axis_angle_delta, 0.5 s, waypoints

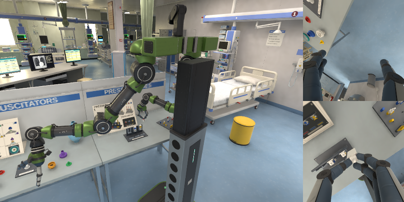R 465 -108 945, 1 -19 -98, -66 -74 14, 4, tips 0 -11 144, 12 15 147, -12 5 144. L 320 820 987, 18 44 -88, -89 -30 -34, 126, tips 0 75 145, 12 -73 147, -12 -73 147. Base. Camera -603 794 1717, 67 -63 -39, -68 -73 2

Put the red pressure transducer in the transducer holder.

right position: 3.2 14.3 -3.0; rotation: -0.38 0.14 0.92 4.6; gripper: 0.0; thumb: 0.0 0.6 -0.3; index: 0.0 -1.2 -0.4; middle: 0.0 0.0 0.0
left position: 0.0 0.0 0.0; index: 0.0 0.0 0.0; middle: 0.0 0.0 0.0
base: 0.0 0.0 0.0
